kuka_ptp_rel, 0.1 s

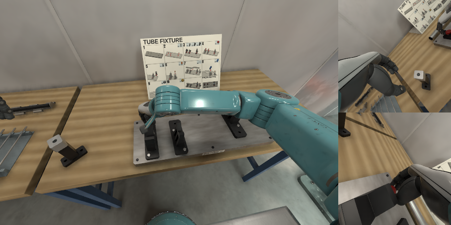R joints 77 22 -81 109 41 -75 57, 482 15 914, 1 0 -100, 87 50 1, 21, tips 15 29 124, 22 66 125, 4 64 125. L joints 143 93 -108 131 88 -79 30, 396 361 1098, 0 0 -100, -98 17 0, 47, tips 15 -16 125, 24 -77 126, 6 -78 125. Torso joints 285. Base. Camera 154 -13 1338, 66 -11 -75, -17 -99 0

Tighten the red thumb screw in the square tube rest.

R: PTP_REL {A1 0.73, A2 1.67, A3 -0.09, A4 -1.50, A5 5.76, A6 6.26, A7 -11.08}
R: GRIP(22.8)
R: SET_middle({middle_x 0.3, middle_y 1.2, middle_z -0.1})
L: GRIP(47.3)
